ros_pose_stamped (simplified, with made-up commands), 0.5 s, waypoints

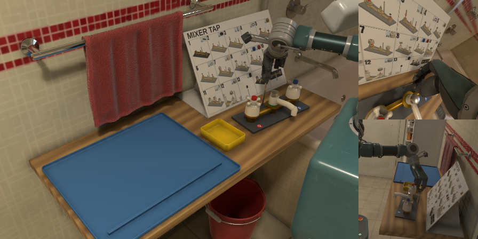R 431 -566 127, 0 0 -100, 42 -91 0, 7, tips 15 34 124, 24 55 125, 6 57 125, -10 43 56, -22 42 51. Base. Camera 49 486 698, 48 -67 -57, -81 -58 1
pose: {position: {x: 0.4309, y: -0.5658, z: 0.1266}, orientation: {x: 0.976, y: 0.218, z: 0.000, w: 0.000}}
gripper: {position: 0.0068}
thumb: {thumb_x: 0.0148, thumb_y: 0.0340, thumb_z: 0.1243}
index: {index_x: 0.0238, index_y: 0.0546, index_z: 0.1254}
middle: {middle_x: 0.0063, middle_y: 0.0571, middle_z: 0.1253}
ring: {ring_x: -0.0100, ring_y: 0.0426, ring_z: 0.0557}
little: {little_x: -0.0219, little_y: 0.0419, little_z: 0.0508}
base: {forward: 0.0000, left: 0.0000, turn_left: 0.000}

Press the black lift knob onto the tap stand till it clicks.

pose: {position: {x: 0.4309, y: -0.5664, z: 0.1225}, orientation: {x: 0.976, y: 0.217, z: 0.000, w: 0.001}}
gripper: {position: 0.0000}
thumb: {thumb_x: 0.0173, thumb_y: 0.0505, thumb_z: 0.1187}
index: {index_x: 0.0217, index_y: 0.0459, index_z: 0.1218}
middle: {middle_x: 0.0060, middle_y: 0.0490, middle_z: 0.1216}
ring: {ring_x: -0.0101, ring_y: 0.0425, ring_z: 0.0558}
little: {little_x: -0.0212, little_y: 0.0410, little_z: 0.0513}
